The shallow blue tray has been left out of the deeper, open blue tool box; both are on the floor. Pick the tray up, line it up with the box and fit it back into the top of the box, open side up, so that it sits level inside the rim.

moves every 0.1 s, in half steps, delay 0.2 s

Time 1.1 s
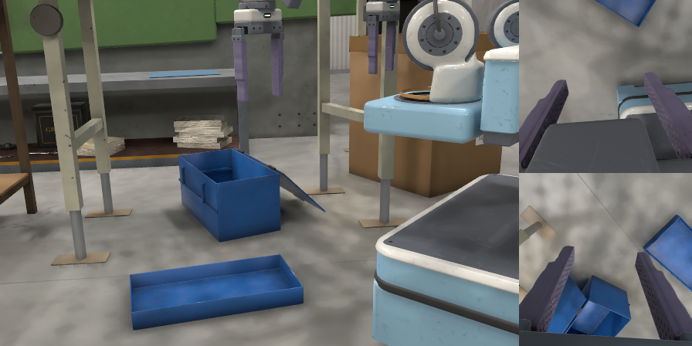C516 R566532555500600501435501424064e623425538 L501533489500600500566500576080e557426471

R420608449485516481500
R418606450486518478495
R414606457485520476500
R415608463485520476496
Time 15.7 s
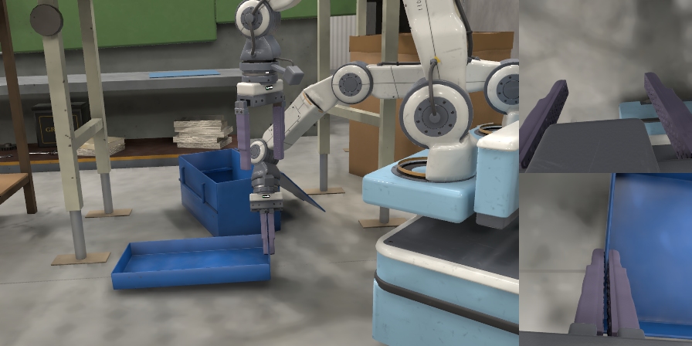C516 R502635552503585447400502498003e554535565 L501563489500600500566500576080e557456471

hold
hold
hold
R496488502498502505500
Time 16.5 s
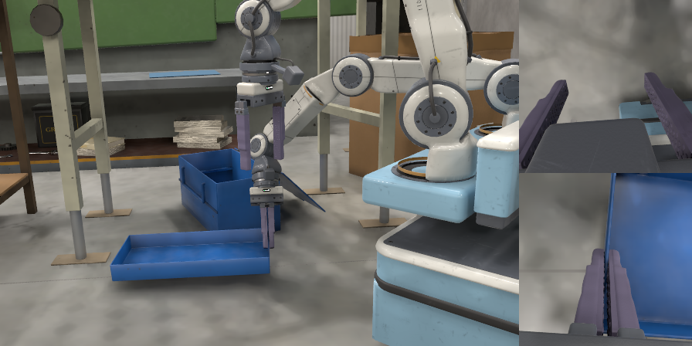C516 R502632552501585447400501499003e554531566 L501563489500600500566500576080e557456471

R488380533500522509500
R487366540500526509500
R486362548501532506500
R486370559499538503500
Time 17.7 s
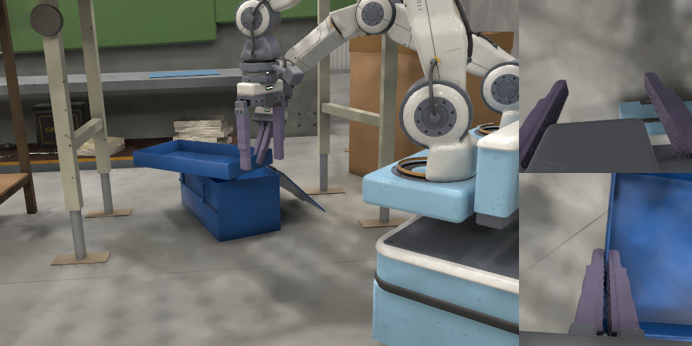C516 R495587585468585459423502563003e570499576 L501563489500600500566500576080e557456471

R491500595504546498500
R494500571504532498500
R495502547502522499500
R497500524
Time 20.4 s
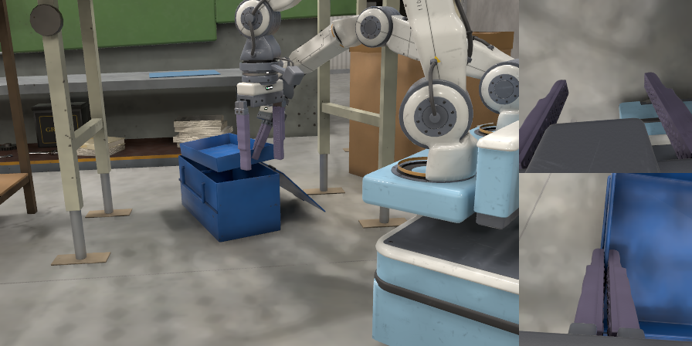C516 R493591609461589476457506590003e571506583 L501563489500600500566500576080e557456471

R494524501502500504500
R496530500
R499534498501502506500
R500530500497500508500
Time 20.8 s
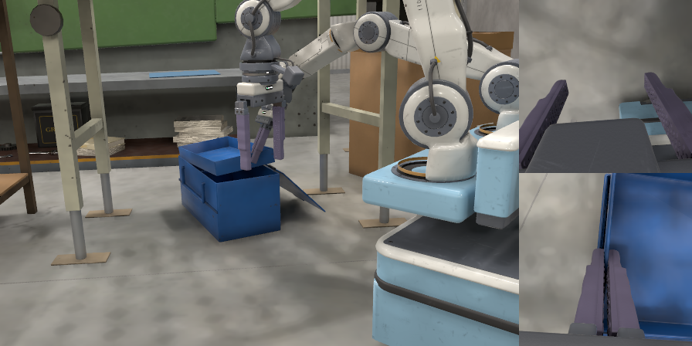C516 R492594610461589475457506590003e570509584 L501563489500600500566500576080e557456471

R503524501494500510500
R501518502491500509500
R501510502488502506500
R501504502488502504500
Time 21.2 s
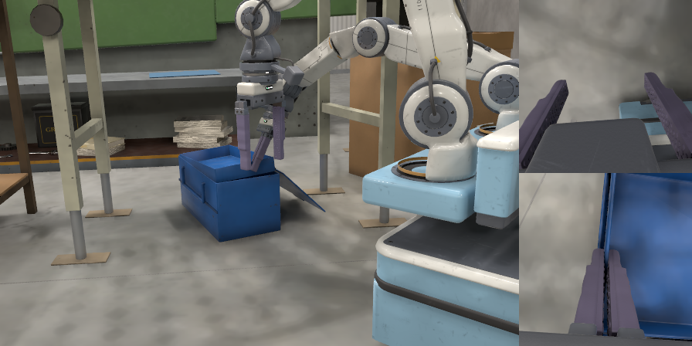C516 R492600609458587473457508590003e570512585 L501563489500600500566500576080e557456471

R502500504489502501500
R502498504493502499500
hold
R502498499497500499500
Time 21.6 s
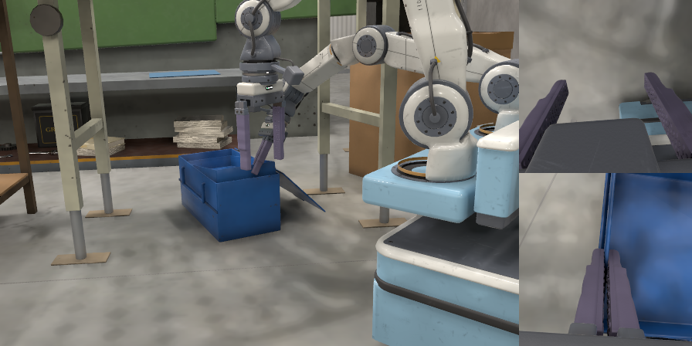C516 R492601609457584466458515589003e570517588 L501563489500600500566500576080e557456471

hold
hold
R500500500
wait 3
R502500495492500497509
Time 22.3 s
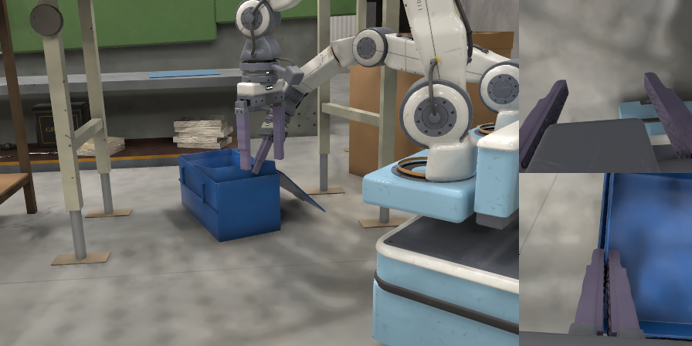C516 R492601610457583465458516590003e570518588 L501563489500600500566500576080e557456471

R503502489484500495500
R506504486478498491500
R507504487478498491509
R507502487485498492509
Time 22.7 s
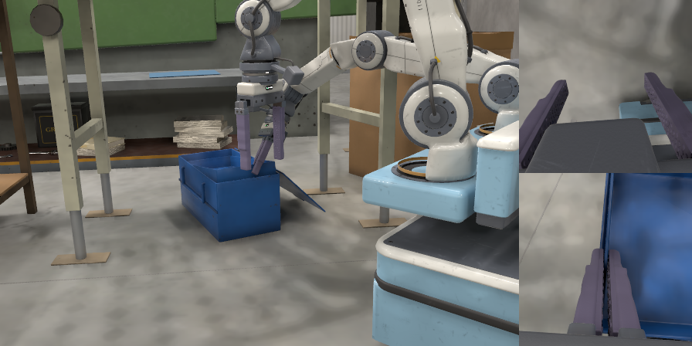C516 R493602609459582461459521589004e570520589 L501563489500600500566500576080e557456471

R506502490491500496509
R506502490494498497509
R505504488493498495500
R505504488493498495509
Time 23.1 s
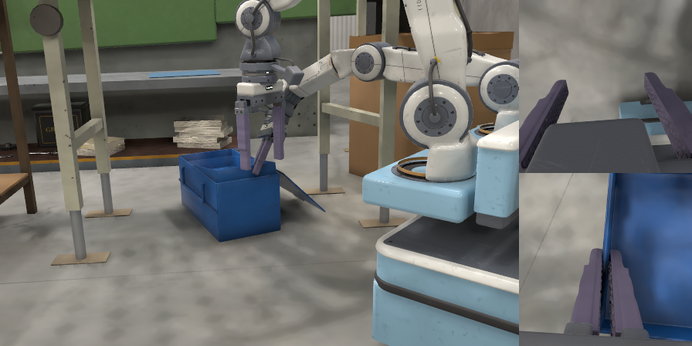C516 R493602609460581456460528587007e570527590 L501563489500600500566500576080e557456471

L500500500
R506504490496498497509
R506504490496498497500
R506504490496498497509
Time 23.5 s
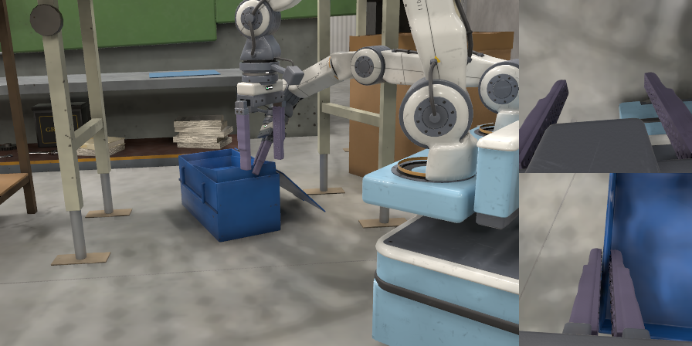C516 R493602608461580455460530587008e570529591 L501563489500600500566500576080e557456471

hold
R504504491496498497509
hold
R504504491496498497509
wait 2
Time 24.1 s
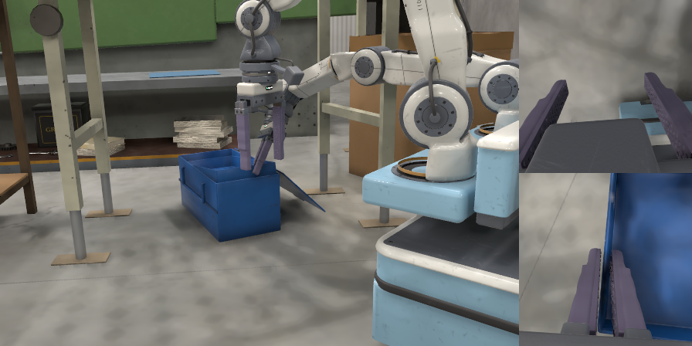C516 R493602608462580454460530586010e570529591 L501563489500600500566500576080e557456471

R504504491499498498509
hold
R504504491499500498509
R504506491500500500500
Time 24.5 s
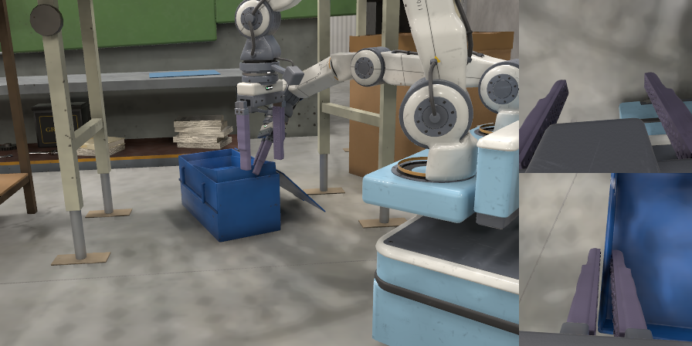C516 R493602608462580454460530586010e570529591 L501563489500600500566500576080e557456471

R504510491505498502509
R503516489511498503509
R505518488514498506509
R507524487518498509509
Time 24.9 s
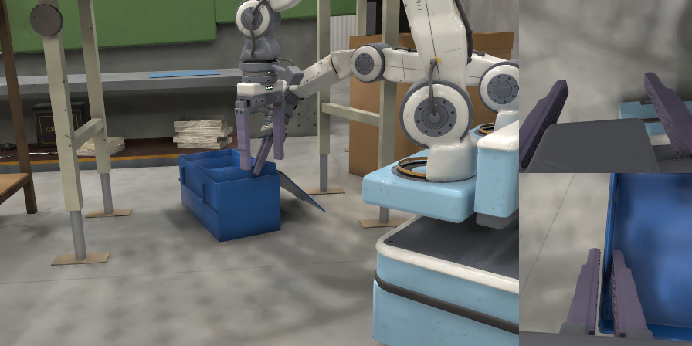C516 R493602608461581456460528587011e570527590 L501563489500600500566500576080e557456471

R507530487520498508509
R506534486520498508509
R508536485520498508509
R508538485519498506509
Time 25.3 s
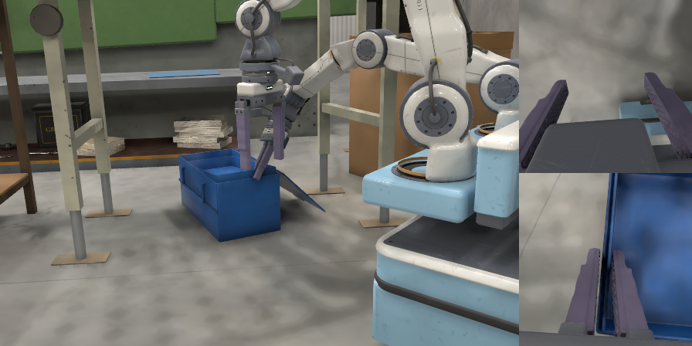C516 R493605608456583465458516589012e570518588 L501563489500600500566500576080e557456471

R508538485516498505509
R506534486513498504509
R507530487511498503509
R508524489508498503509
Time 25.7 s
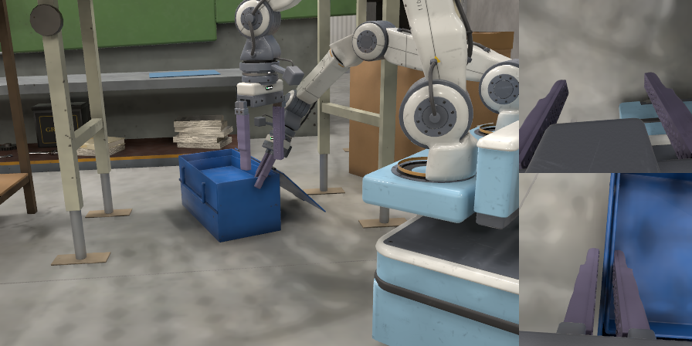C516 R493611607452584475458504591014e570514586 L501563489500600500566500576080e557456471

R506520490503498501509
R504514491500498500509
R504510491499498498509
R504504491500498500509
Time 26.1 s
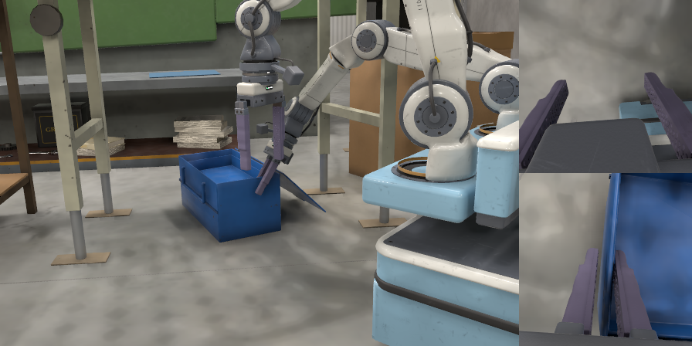C516 R494615607451584479458498591015e569514585 L501563489500600500566500576080e557456471

R504504491
R504504491499498498509
hold
R503504492499500498509
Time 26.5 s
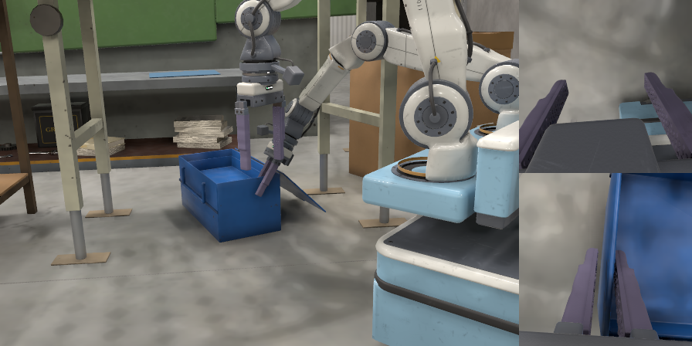C516 R494616607450584479458497591016e569514585 L501563489500600500566500576080e557456471

hold
R503504494500498500509
hold
R503504494499498498509
hold
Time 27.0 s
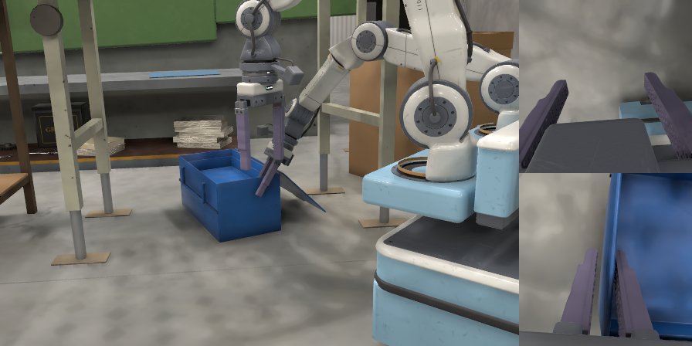C516 R494616607450584479458498591016e569514585 L501563489500600500566500576080e557456471

hold
hold
hold
hold
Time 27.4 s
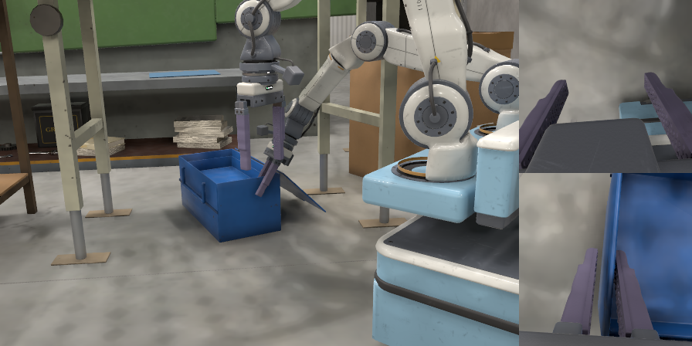C516 R494616607451584479458498591016e569514585 L501563489500600500566500576080e557456471

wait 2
R503502496500498500520
R500498500
R504484503
R506466508
R516444510
R526428511500500500506
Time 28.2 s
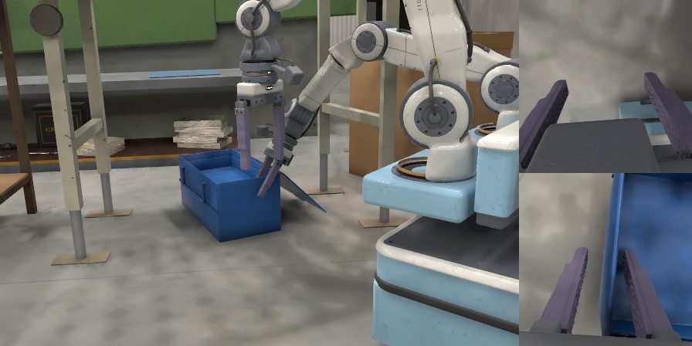C516 R494615606451584478457498590036e569514585 L501563489500600500566500576080e557456471

R536418513
R541420515500500500504
R538434516
R528452515
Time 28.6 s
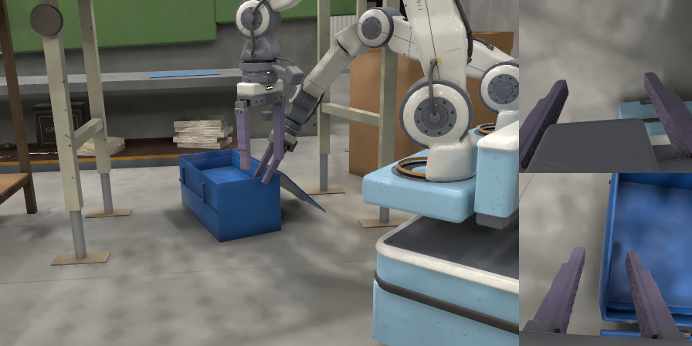C516 R497606608451584479457498590042e573505585 L501563489500600500566500576080e557456471

R518472509499500498500
hold
hold
hold
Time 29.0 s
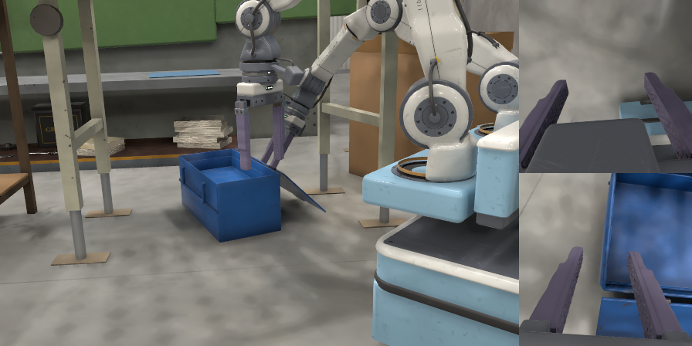C516 R503595610451584479457498590046e578497585 L501563489500600500566500576080e557456471

hold
hold
hold
hold
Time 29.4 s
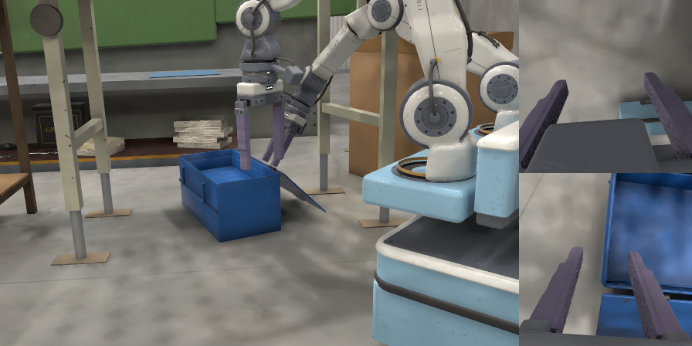C516 R503595611451584478457498590046e578497585 L501563489500600500566500576080e557456471

R502500499
hold
hold
R500500500
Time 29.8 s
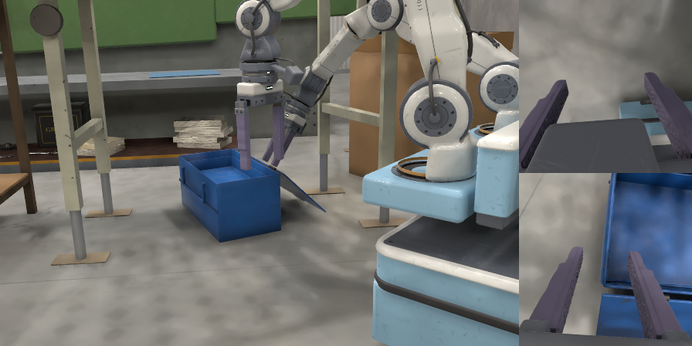C516 R504595611451584478457498590046e578497585 L501563489500600500566500576080e557456471

hold
hold
hold
hold
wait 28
done
